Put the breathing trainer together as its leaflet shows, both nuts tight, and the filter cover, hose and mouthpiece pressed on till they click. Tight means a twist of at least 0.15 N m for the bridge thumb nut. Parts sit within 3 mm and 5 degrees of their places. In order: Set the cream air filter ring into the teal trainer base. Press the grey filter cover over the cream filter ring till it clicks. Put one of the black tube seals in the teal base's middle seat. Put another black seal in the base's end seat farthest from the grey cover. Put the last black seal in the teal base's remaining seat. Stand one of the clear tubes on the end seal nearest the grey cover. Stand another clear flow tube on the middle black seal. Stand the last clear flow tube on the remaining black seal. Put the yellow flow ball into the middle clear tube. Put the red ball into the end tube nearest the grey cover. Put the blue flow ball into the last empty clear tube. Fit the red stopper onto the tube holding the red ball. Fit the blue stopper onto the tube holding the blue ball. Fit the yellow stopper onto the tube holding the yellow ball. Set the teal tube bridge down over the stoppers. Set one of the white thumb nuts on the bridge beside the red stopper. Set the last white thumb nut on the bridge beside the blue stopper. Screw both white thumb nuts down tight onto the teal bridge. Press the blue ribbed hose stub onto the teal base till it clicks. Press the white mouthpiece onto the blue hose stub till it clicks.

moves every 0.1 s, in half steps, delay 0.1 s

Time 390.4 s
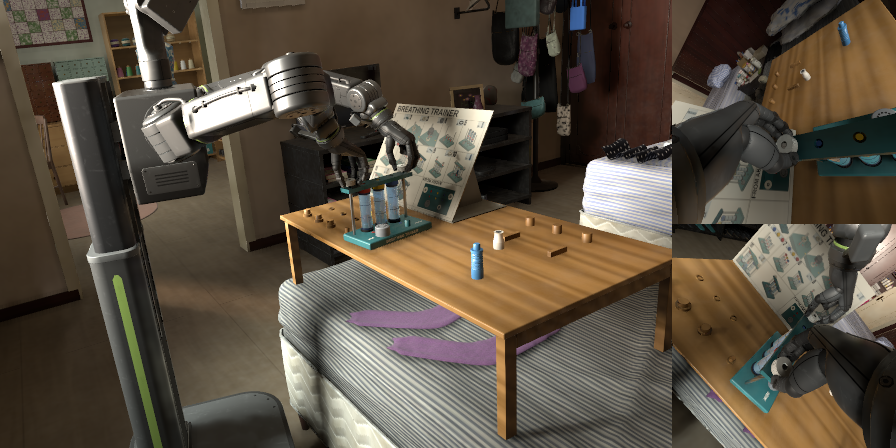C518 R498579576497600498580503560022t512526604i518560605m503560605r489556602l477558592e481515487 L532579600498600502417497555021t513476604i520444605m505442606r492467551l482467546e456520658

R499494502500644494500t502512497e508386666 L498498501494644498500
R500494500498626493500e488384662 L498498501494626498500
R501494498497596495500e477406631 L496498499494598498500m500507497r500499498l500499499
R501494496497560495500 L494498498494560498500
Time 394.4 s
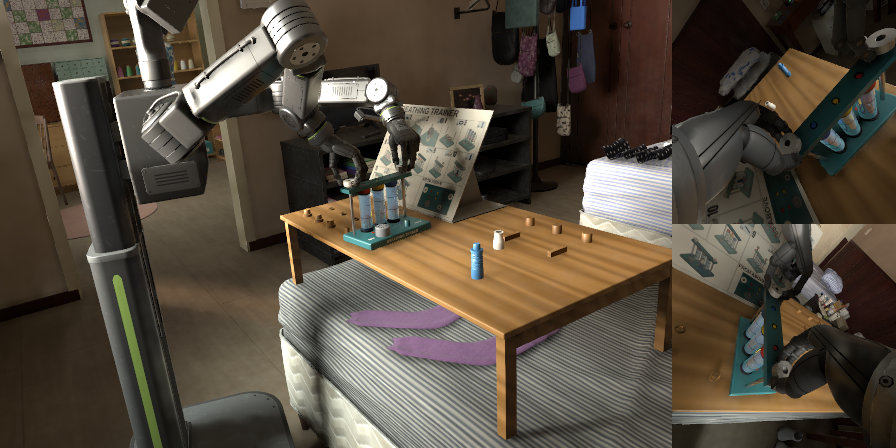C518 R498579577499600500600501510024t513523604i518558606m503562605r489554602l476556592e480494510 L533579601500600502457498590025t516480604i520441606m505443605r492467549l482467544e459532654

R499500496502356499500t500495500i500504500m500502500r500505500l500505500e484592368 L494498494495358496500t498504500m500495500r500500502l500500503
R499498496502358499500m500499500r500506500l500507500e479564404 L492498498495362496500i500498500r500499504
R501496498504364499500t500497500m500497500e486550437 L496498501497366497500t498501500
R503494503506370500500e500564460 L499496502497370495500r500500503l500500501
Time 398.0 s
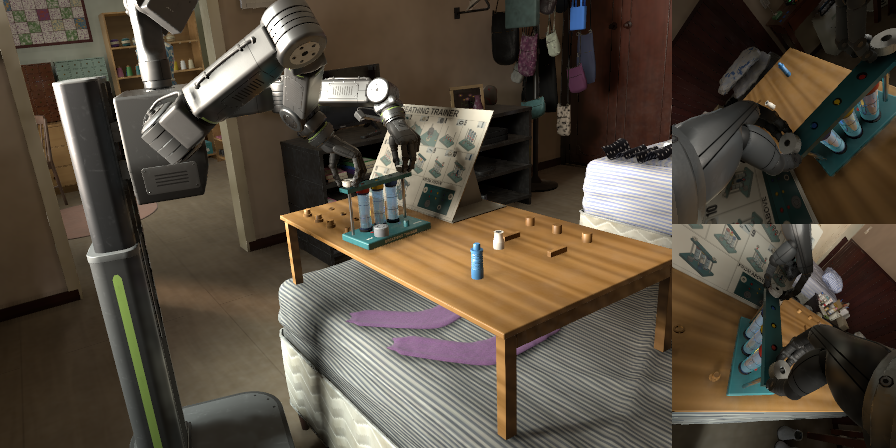C518 R498579577498600500598502518025t514519604i518557606m503557606r489550602l477551592e480494510 L533579601499600502448497586026t515480604i521441606m505443605r491464547l482465543e459532654

R497498495501358498500t499496500r500511500l501509500e486588368 L493498496495362496500t499504500i500496500l500501503
R499498496501360498500t499498500r500511500l500508500e481564404 L492498498495364496500i499498500r500501505l501502504e501420463
R501498498502364499500t499500500l500508500 L496498501497368497500t498501500r500501503l500501502e511448445
R504496501504370499500t499501500e498562458 L499498502497370495500r501502504l501502503
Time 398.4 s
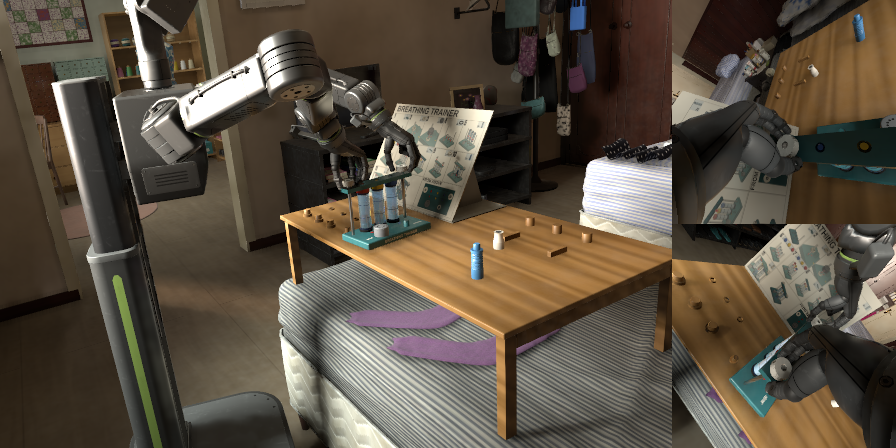C518 R497580576498600497559504580035t513515604i518563606m503562606r489561602l477560592e479507489 L532579600498600501404498529034t514484604i520437606m505438606r491465550l482466546e456516656

R505494504506376500500t499505500i500495499m500496499r500496500l500497499e511582472 L501496502499374496500t499497500i500504500m500503500r500501505l501501504
R503494503508388500500t500506500i500493499m500494499r500495500l500497499 L500496500501384496500t500495500i500506500m500506500r500500504
R499496502508402502500t500505500r500495500l500496500 L498496499502400499500t500495500i500506500
R495496503508432502500t500505500i499500500m500495500r500495500l500495500 L496496499502432499500t500496500i500506500m500506500
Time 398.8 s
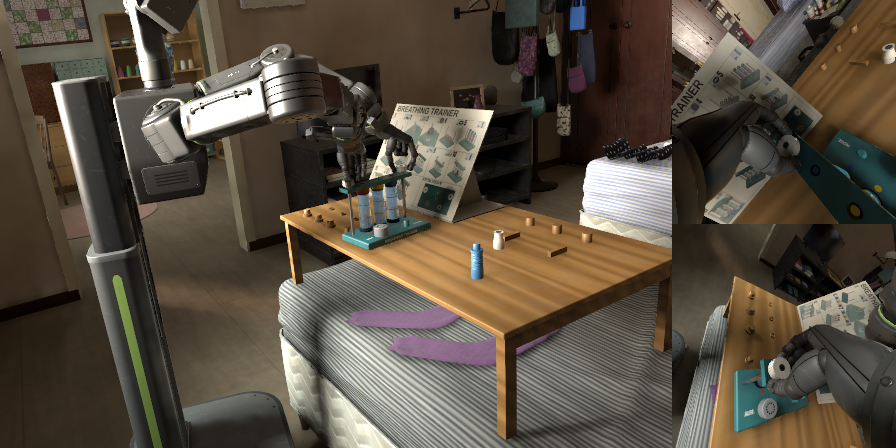C518 R498579576500600497506503600027t513519604i518559605m503559605r489559602l477560592e479517484 L533579600499600499404499472028t513482604i520441606m505441606r492467555l482468550e459512646

R495496503504464501500t500504500m500496500r500495500 L496498499501466498500t500501500i500506500m500506500
R495498503502508501500t500499500i500499500m500501500l500496500 L496498499500508500500i500506500m500503500
R496498501500546500500t500505498i500495499m501500499e488474490 L496500499500546500500t501495499i500502499m500502499
R496500501498582499500t501511497i500493499m501499499 L494500500500582500500t501489498i499504498m500505497r500500499l500499499
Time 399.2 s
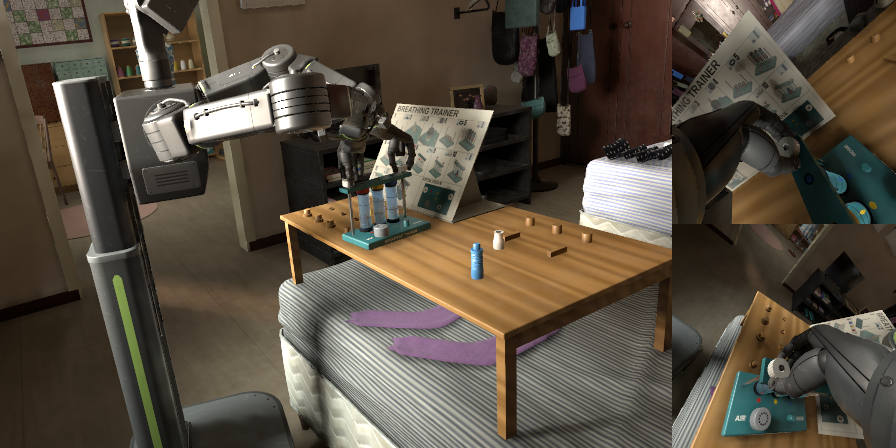C518 R498579576500600500483500598024t513521605i517559605m503556605r489553602l477555592e481522485 L533579600500600500413500450024t512482605i520447606m505445606r492466555l482468550e460512640

R496498499498608499500t501515496i500492498m500497499e484456491 L494498500500608500500t502484496i499507497m500508496r500500497l500500498e478508579
R496498501500624500500m500496499e494484498 L496498501500626500500t501485496i499509497m500509496l501500498
R495498503502636499500t502513497i500491498m500495499r500499500 L496498501498636499500r500500498l501500498
R499496504503644497500t503512497 L498496501498642499500r500500498l501500498
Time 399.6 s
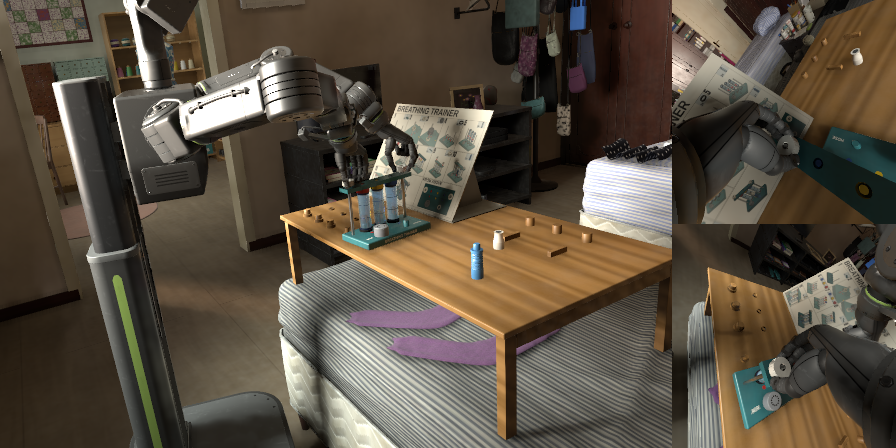C518 R498579576499600497537503593021t511524604i518559605m503557605r489553602l477554592e479516483 L533579600499600501400499503021t513479604i521446605m506445605r492466553l483467548e458513650

R499496504504648495500i499491498e537492572 L498496501497644497500m499509497r500500498l500500498
R499496504504650495500e539460612 L499496502497648497500r500500498l500500498
R499496504502650494500e530416647 L499496504497650497500
R499496504500642494500e513390665 L499498504494642498500i498508498r500500498l500500498
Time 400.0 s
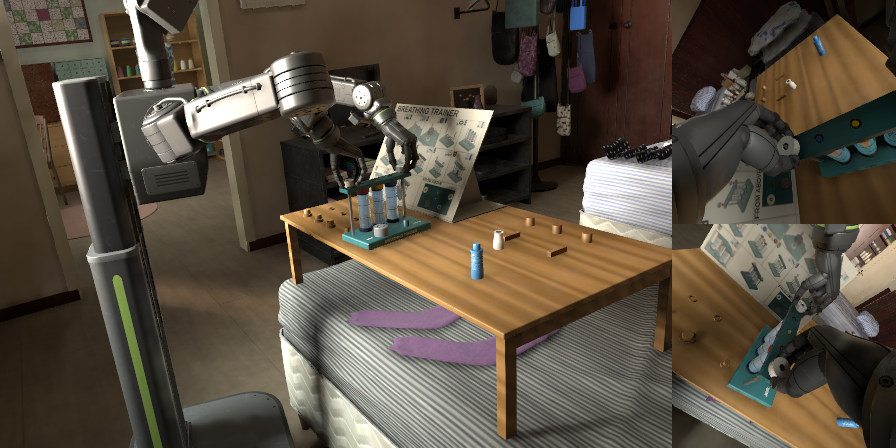C518 R498579576497600500591503541021t512524604i518558605m503556605r489552602l477554592e483515491 L533579600498600502430497571021t513480604i521447605m505446605r492466551l482467546e457524658

R501496502497624495500e493388659 L498498501494626498500
R500496500497594495500t504513496e482412626 L496498501494594500500
R501496498497558495500 L494498498496558501500t498486496m500507497r500499498l500499499
R501496498497516497500t501507498i500496499m500498499e482458538 L496498499498514499500t499493499i499505499m500503499r500500499
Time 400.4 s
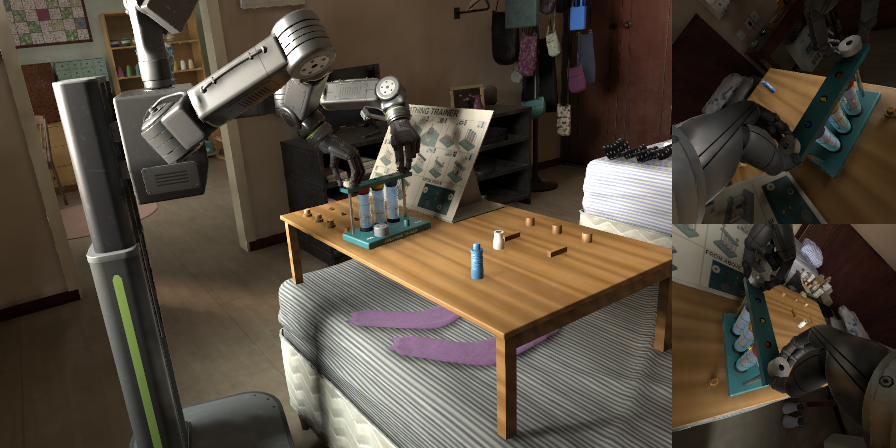C518 R498579576499600501598501480021t513524604i518558605m503556605r489552602l477554592e484499513 L533579600500600501486499599021t514479604i520446606m505446605r492466549l482467544e461534647

R501496498498474499500t499500500i500501500m500501500e481466501 L496498499500474500500t501500500i500499500m500501500r500500501l500500501
R499496498498432499500t499500500r500501500l500501500 L496498501500432500500t501501500m500499500l500501501
R498498499500394500500t499499500i500502500m500502500r500502500l500502500e490514401 L496498501500394500500t501501500i500498500m500498500
R496500499500370500500t499499500i500502500m500503500r500503500l500503500e500564356 L496498499500370500500t501502500i500498500m500498500
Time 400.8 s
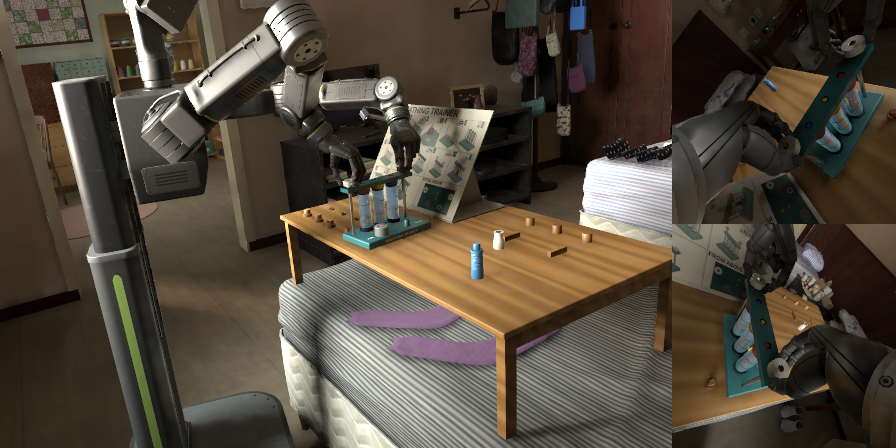C518 R498579576499600500600501493024t513521605i518559605m503556605r489553602l477554592e481493516 L533579600499600501472499596024t514481604i520445606m505445606r492466549l482467545e461534648

R497500497500356500500t499498500i500503500m500504500r500504500l500504500e497596338 L495498496499358498500t500503500i500497500m500498500
R497498495501354498500t500495500i500503500m500505500r500509500l500509500e488596352 L493498496497356497500t499504500i500493499m500493499r500500502l501500501
R499498496502356499500i500501500m500503500 L493498496495360496500t499501500i500494499m500494499r500500503
R499498496504362499500 L494496500495364496500t499500500i500497500r500500503l500499503
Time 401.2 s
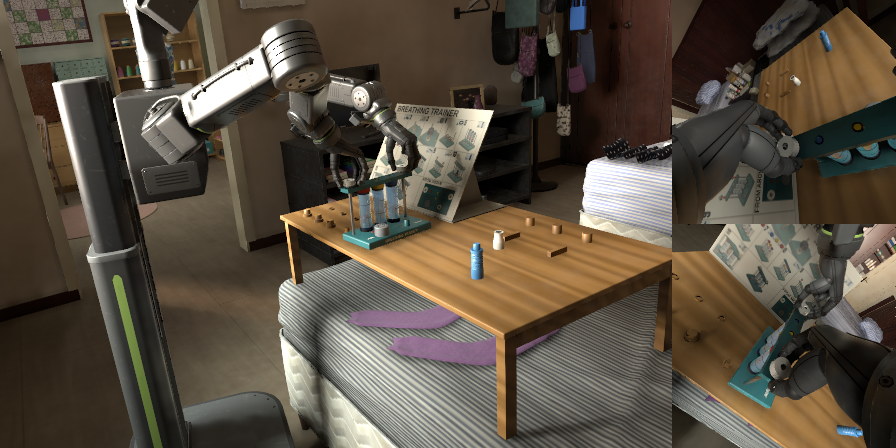C518 R497579576498600498584503554030t512519605i518562605m503561605r489558602l477560592e480503495 L533580600498600503420497560031t514484604i520440606m505441605r492466550l482467545e457523658

R502496501505370497500e491538455 L498496501497370495500r500500503l500500503e515460438
R503494503507376498500e505570468 L499496502499374496500m501500500r500500503
R503494505507384498500t501506500i500499500r500495500l500495500 L500496500501382496500t499495500i500505500m501504500l500500503
R501494502506394500500 L500496500501394496500i500506500l500500502
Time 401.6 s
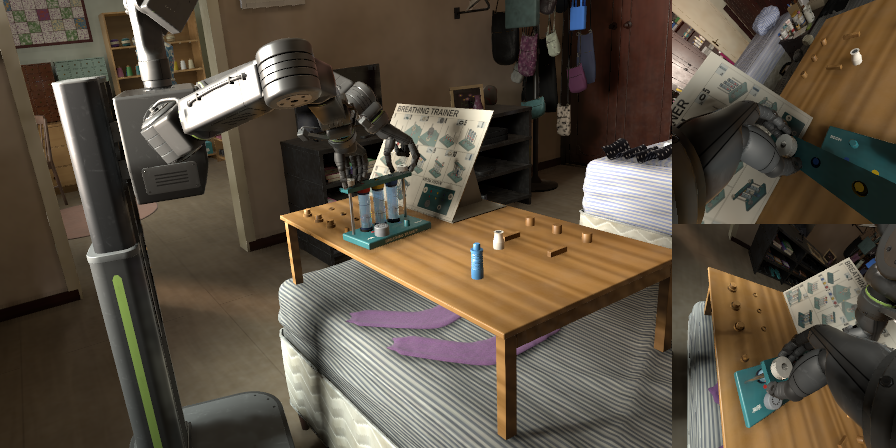C518 R498579576499600497528503596034t512516605i518563605m503563605r489563602l477565592e478510486 L532580600499600500400498494034t513484604i520437606m505437605r492466554l482467548e458513650

R498496501506416502500t500506500i500501500r500495500l500495500 L498496499502418499500t500495500i500506500m500504501r500500501
R495496503506448502500t500505500r500495500l500495500 L496498501502448499500t500496500i500506500m500504500
R494498505504486501500t500504500r500495500l500495500 L495498503502486501500t500496500i500506500m500505500
R497498503502528501500t500504500r500495500l500495500 L495498503500526500500t500496500i499501500m500500499e497500518
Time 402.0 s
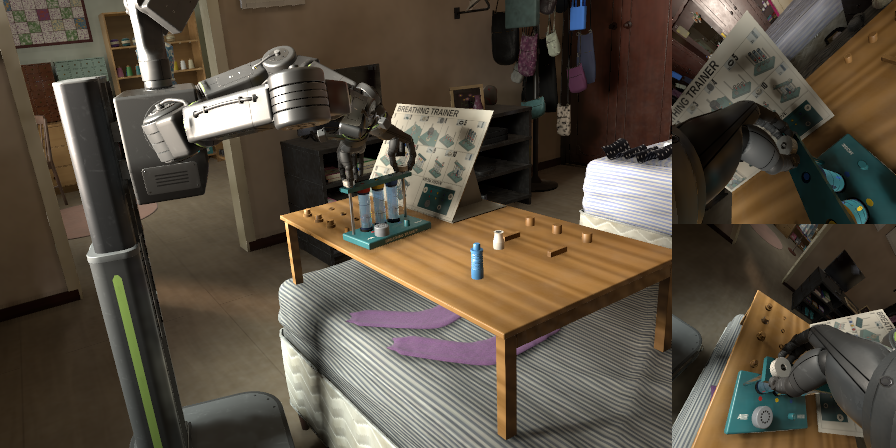C518 R498579576500600500479500598027t513523605i518564605m503562605r489556602l477557592e481520486 L533579600500600500415500447023t513478605i521444606m506441606r492466555l482467550e460513640

R498500501498564499500t500502499i500498500r500503500l500503500 L496498501500564500500t500496499i499504499m499503499
R498498501498594499500t501507498i500495500m500498500 L495498503500594500500t501490497i498507498m499506498r500500498l500500498
R493500502498612499500t501512496i500493499m500497499e487466494 L495498503500614500500t501486495i499510497m500509497l501500498e477514581
R495498503500628500500t501513496i499493498m500497499e499494502 L495498503498630499500i499509497r500500497
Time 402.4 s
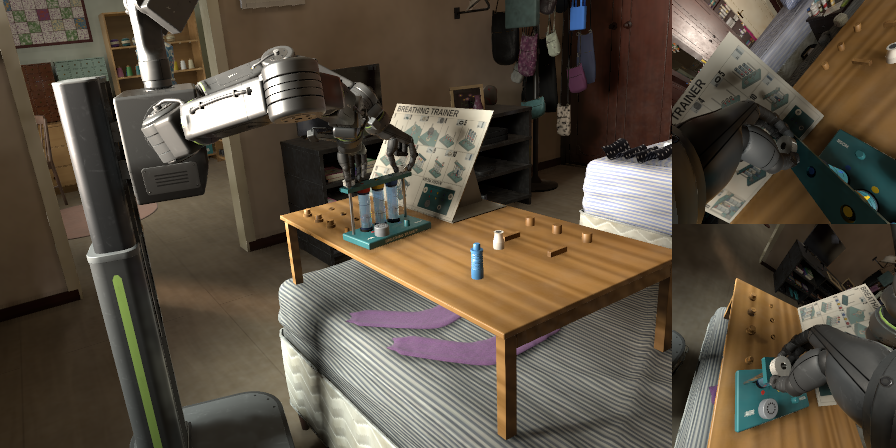C518 R498579575500600498512502599023t512526604i518562606m503561605r489557602l477559592e479516484 L533579600499600500403499476021t514477604i520445606m505442605r492466554l482467549e459513645

R497496503502638499500t502513496i499491498m500496499r500499500l500499500 L498498501498638499500t500487496l501499498
R501494504506646495500 L498496501498644499500r500500498
R501494504504648493500t503511497e538480583 L499496502497646497500i498507498r500500498l500500498
R501494504504650495500e536442624 L501496502495650496500
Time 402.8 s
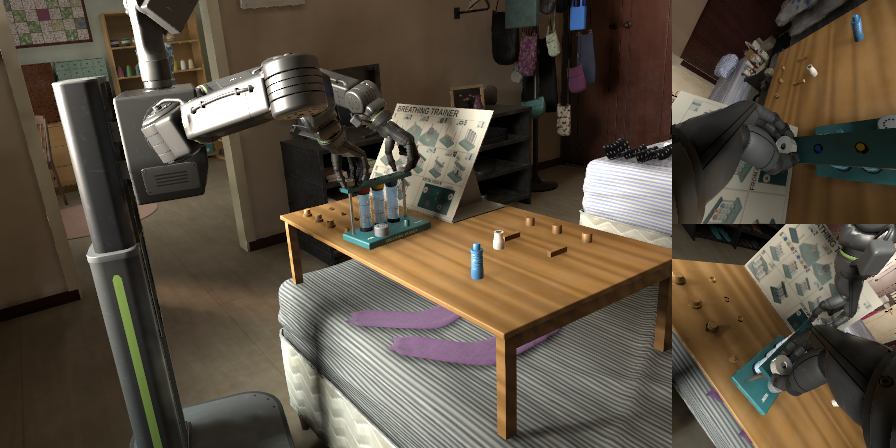C518 R497580576498600498574503567021t513527604i518562605m503560604r489556602l477558592e480515486 L532579600498600502412497547020t513477604i521447605m506442605r492466552l483467547e456519657

R501496502502650494500t501512496e523402658 L501496502495650496500r500500498l500500498
R502496501499636496500e502388664 L499498502492636498500
R501496498497614495500e486396650 L498498501492614498500t498486496m499506498r500500498l500500498
R499494496497578495500e480426607 L496498499494578500500
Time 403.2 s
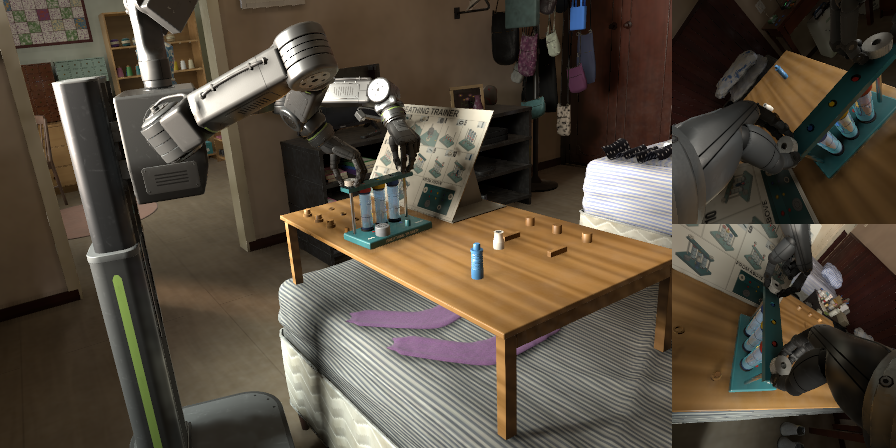C518 R498579577498600501600502498021t513527604i518562605m503560605r489556602l477558592e485504506 L533579600499600502467498595020t515477604i520446605m506443605r492466550l482467545e459532653

hold
R499496496499520498500 L495498496500520500500t497487496r499499499l500499499
Rt501510497
Rt501511496
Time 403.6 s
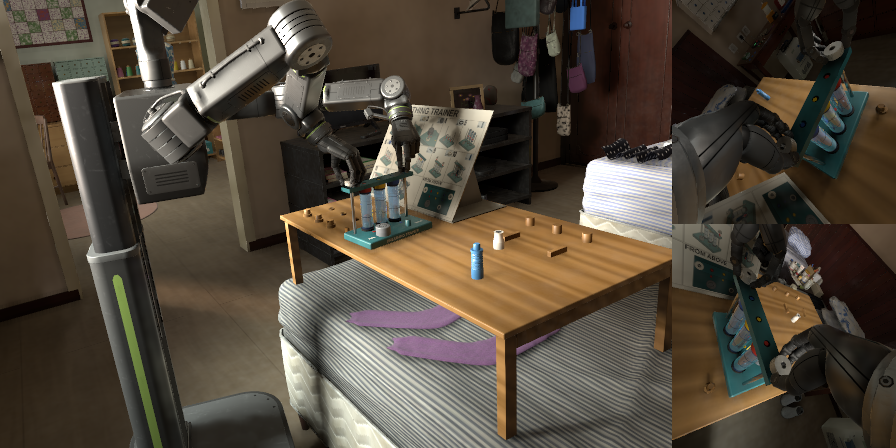C518 R498579576500600500596500473021t513528604i518562605m503560605r489556602l477558592e482495519 L533579600500600500493500600020t513476604i520446605m505443605r492466548l482466543e463535643

hold
R498498499500498500500t501509497i499492498m501498499 L496500499500498500500t499490497i499506498m501506498r500499499l500499500
R498498499500478500500t500503499i500497500m500499500e489482497 L498500499500478500500t500496499i500502499m500502499
R498498499500450500500t500499500i500501500m500501500 L498500501500450500500t501500500i500499500m500499500r500501500l500501500
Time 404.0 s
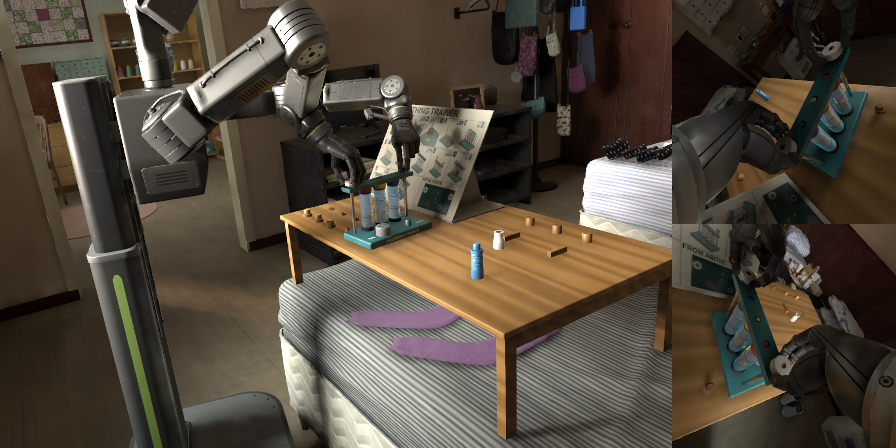C518 R498579576500600500596500473021t513527604i518562605m503560605r489556602l477558592e482495519 L533579600500600500493500600020t513477604i520447605m505443605r491465547l482465543e463535643

R498498499500414500500t500499500r500502500l500502500 L498498501500412500500t500501500i500498500r500501501l500501500
R498498501500382500500t500499500i500502500m500502500r500503500l500503500e500546375 L496498501500382500500t500501500i500498500m500498500e463456595
R498498499500364500500t499499500i500503500m500503500r500503500l500503500e502584342 L497498497498364499500t500502500i499498500m500497500
R499498496500356500500t499498500m500503500r500503500l500503500e495602338 L495498496497358497500t500504500i499495500m500495500l501500501
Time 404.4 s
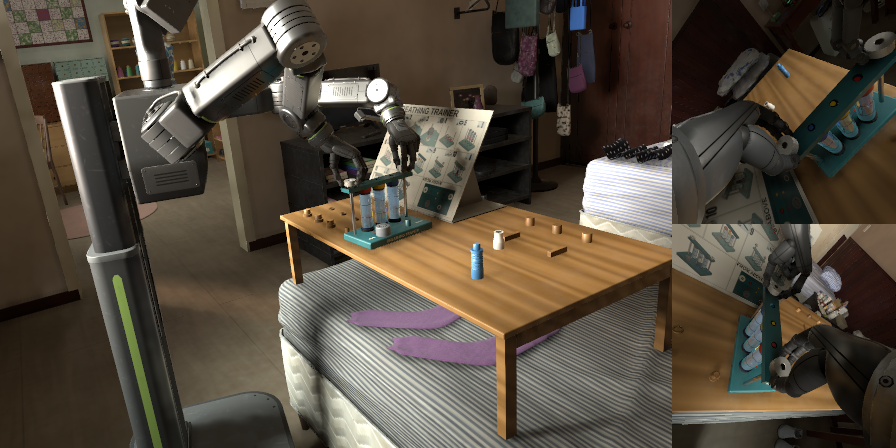C518 R498579577499600499599501517026t513524604i518564605m503562605r489559602l477560592e481494511 L533579601499600503449497586025t513479604i520443605m505440605r491466548l481466543e459533654

R500498494502356499500i500501500m500501500e483592363 L493498496495358496500i499493500m500497500r500500502l501501503
R499498496502358499500t500495500i500498500r500503500l500503500e479566397 L492498498495362496500t500503500i500495500m500499500r500499504
R499498498505364497500t500494500i500497500m500498500 L496496501495366496500i500498500m500501500r500500504l500501505
R501496502507370498500e498562458 L499496502497370495500r500500502e518470432
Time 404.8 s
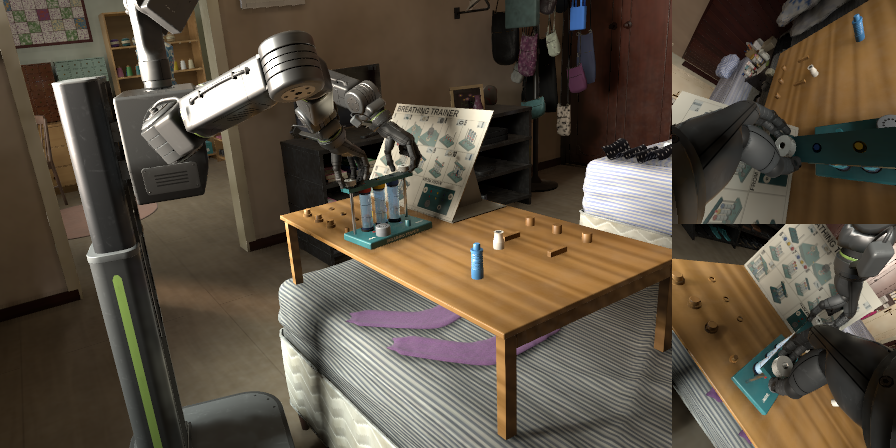C518 R497580576498600497560504580031t513521604i518564605m503564605r489562602l477564592e479507489 L532580600498600501404498529034t513483604i519437606m505437605r492466551l482467546e456517656

R503494503507376498500t500502500i499499500m501500500r500496500l500498500e511580478 L499496502499374496500t500497500i500503500m500502500r500501504l500500503
R501494504508386500500r500495500l500496500 L500496500501384496500t500495500i500506500m500505500
R499494502506402502500r500495500l500496500 L498496499502400499500m501500500r500500502
R497496503506432502500t500503500r500495500l500495500 L498496499502430499500t500497500i500501500m500498500
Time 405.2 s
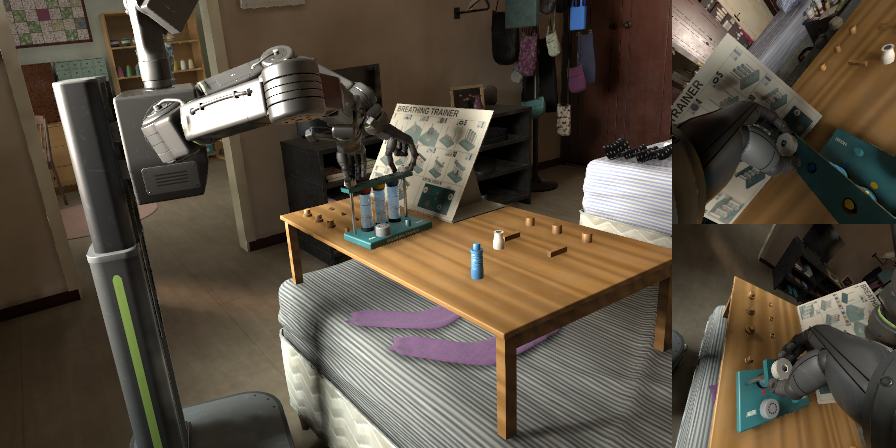C518 R498579576500600498499502600030t513521604i517563605m503564605r489558602l477561592e479517484 L533579600500600499406499465028t513480604i520440606m505439605r492467555l482467550e459513646

R497498503504464501500t500503500r500495500l500495500 L496498501502464501500t500497501m500498500
R495500503502508501500r500494500l500495500 L495498503500508500500t500497500
R497500503500546500500t500500501r500494500l500494500 L495498503500546500500t500496500
R498500501498582499500t500503500i500497500m500499500r500505500l500504500e483454487 L495498503500582500500t499495500e483502564
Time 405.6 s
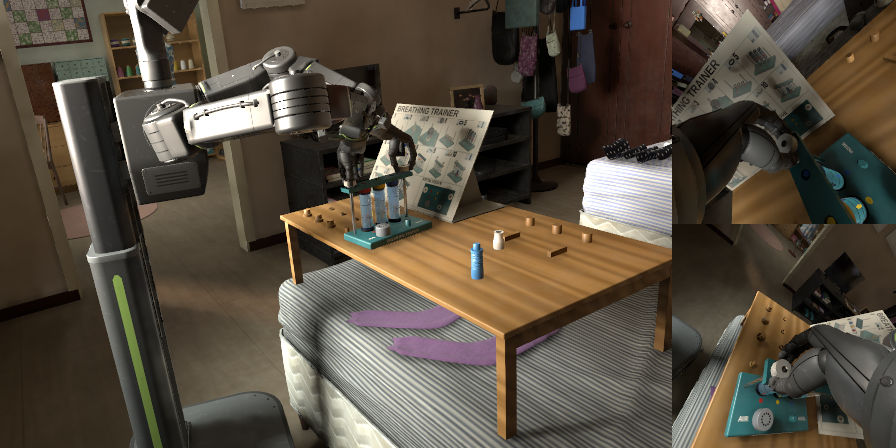C518 R498579576500600500483500598028t513523604i517563605m504564605r489552602l476555592e481522485 L533579600500600500413500450025t513476605i520440606m505437605r492466555l482467550e461514640

R496500501498608499500t501508498i500494499m500498500e485458489 L496500501500608500500t499500500i500502500m500501500
R494498500500626500500t501515495i500491498m500495499r500505500l501504500e493480496 L496498501500628500500t500495498i500505499m500504499r500500499
R495496503502640499500i500491498m500495499 L497498503498640499500t500489496i500508498m500506498r500500497l501500498
R499496504503648497500t502510497m500494499r500499500l500499500 L497498503498646499500t501486495i499508498m500507498
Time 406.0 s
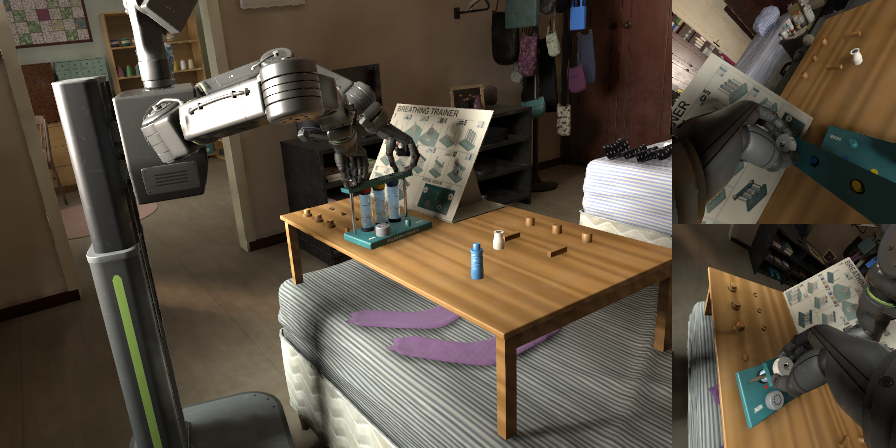C518 R498580575499600497528503596022t512527603i518561605m504563605r489557602l477559592e479516483 L532579600499600501400499494023t513475605i520441606m505438605r492466555l482467550e458514650

R501494504504650493500t502506498i499492498l500499500e537494576 L501496502497648497500t500490496r500500498
R501494504504652493500e539454612 L501496502495650496500t500490497i499506499m500507499r500500498l501500498
R501496502502652494500t501507498m500496499e529410647 L503496503495652496500r500500498
R500496500500642494500e511388662 L501498502492642498500t499488496m500505498r500500498l500500498
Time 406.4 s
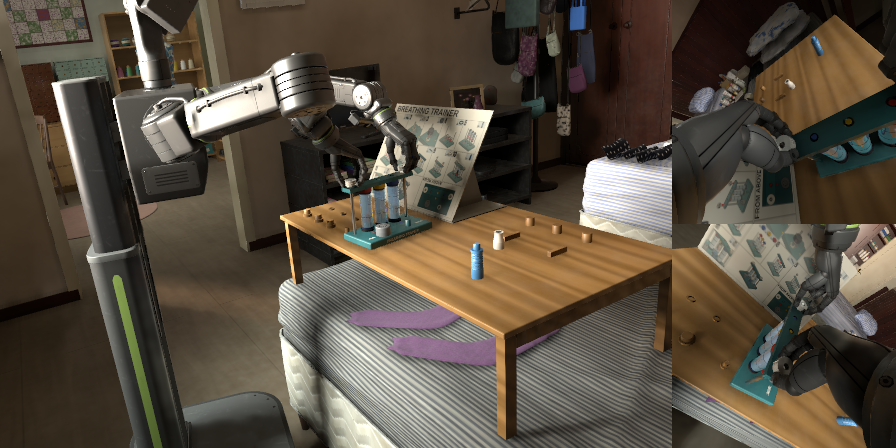C518 R497580576498600499588503548019t513529603i518559605m503562605r489556602l477558592e483515492 L532579600498600502424497565018t515473604i520444605m505440605r492466552l483467547e457525658

R501496498497622495500e491388654 L500498500492624498500t497487496r500500498l500500498
R499496496497590495500e483416618 L497498497492590498500
L495498496494554498500i499506498m500505499r500500498
R498496493499510498500t500504499i500495500m500498500e482460532 L495498496498510499500t498495498i500503499m500503499r500500499
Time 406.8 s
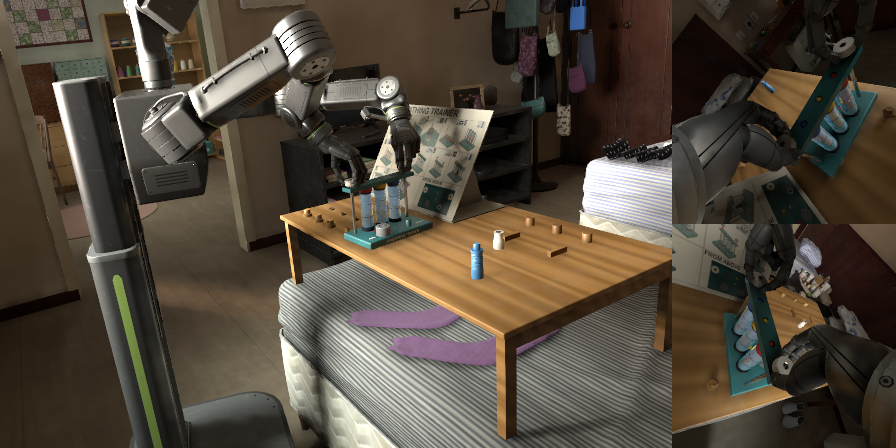C518 R498580577499600501598501479021t514528603i518561605m503562605r489556602l477558592e484499514 L533579601500600501486499599019t516473604i520443605m505439605r492466549l483467545e461535647

R495498494498470499500t499500500i500499500m500501500e480466496 L495500496500470500500t501501500i500499500m500501500r500500501l500500501
R495498494498428499500t499499500i500501500r500501500l500501500 L497500497500428500500t501502500m500499500
R497498497498392501500t499499500i499502500m500502500r500502500l500502500e492520397 L496498499500392500500t501501500i500498500
R497498497498368501500t499499500i500502500m500503500r500503500l500503500e501570354 L496498499498370499500t501501500i500497500m500498500
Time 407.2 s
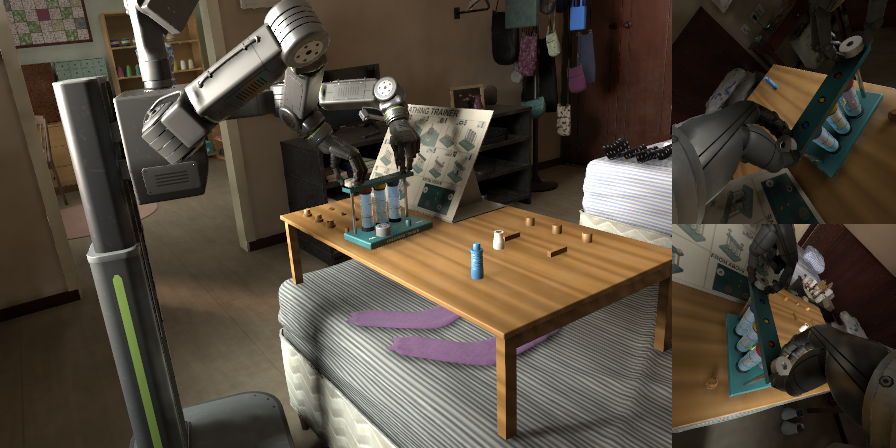C518 R498579577500600501599500488024t514526604i518562606m503563605r489556602l477558592e481494516 L533579600500600501476499597022t516476604i520443605m505439605r492467550l482467545e461535649

R499498496500356500500t499499500m500502500r500503500l500503500e494590341 L495498496496358499500t501502500i500496500m500497500
R500500494501354498500m500499500e487590358 L494498494494358498500t501503500i500496500
R500500494502358499500t499494500i500499500m500497500r500504500l500504500 L493498496495360496500t500503500m500500499
R499498496502362499500t499493501i499498500 L494496498495366496500t498504500i500499500m500502500r500500502l500500501e507418444
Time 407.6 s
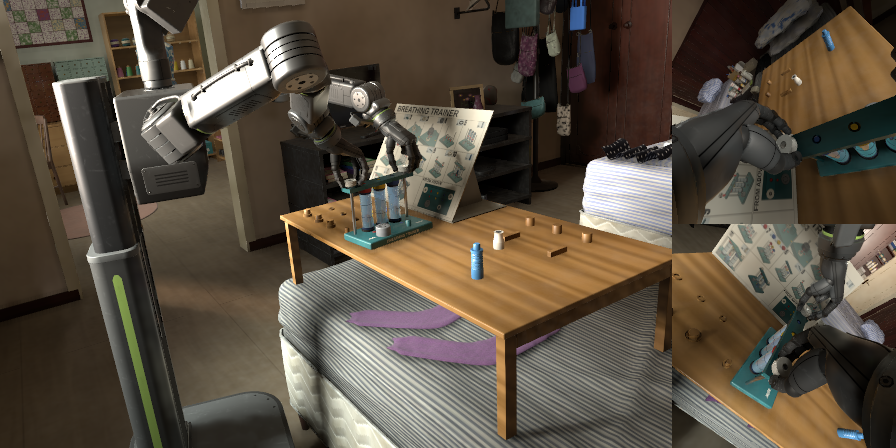C518 R498580576498600498577503564027t513525604i518564606m503564605r489560602l477562592e480504494 L533580600499600502414498550029t517479604i520438605m505436605r492467550l482467546e456523658

R500496500505370497500e491542455 L498496501497370495500t497504500r500500503l500500503
R503496505507376498500t500499501i500499500m501499500r500499500e507576469 L501496502499374496500t496501500i500501500m500500501r500500503e522476421
R503496505507386498500t500505500m501500500r500494500l500497500 L501496502501382496500t497496500i500505500m500499500r500500504l500500503
R501496502506396500500t500506500 L500496500501394498500t499496500i500505500
